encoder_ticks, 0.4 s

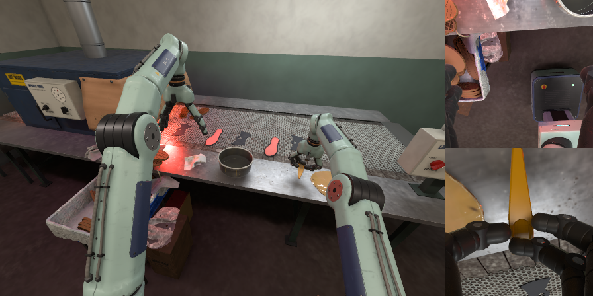R joints -7 67 -7 26 -41 92 -94, 852 -204 66, 20 2 -98, 31 95 8, 9, tips 0 -21 159, 15 23 162, -15 -1 156. L joints -13 37 -24 40 -53 130 35, 655 340 325, 0 0 -100, 0 -100 0, 152, tips 0 92 177, 15 -91 178, -15 -91 178. Torso joints 338. Camera 55 22 682, 80 20 -57, 25 -97 0
1972,2812,1974,2348,1580,3090,977,9,0,-21,159,15,23,162,-15,-1,156,1905,2463,1777,2503,1443,3527,2443,152,0,92,177,15,-91,178,-15,-91,178,338

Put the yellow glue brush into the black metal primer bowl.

1965,2811,1969,2332,1574,3117,967,0,0,-12,155,15,7,154,-15,-1,156,1905,2463,1777,2504,1443,3527,2444,152,0,92,177,15,-91,178,-15,-91,178,338
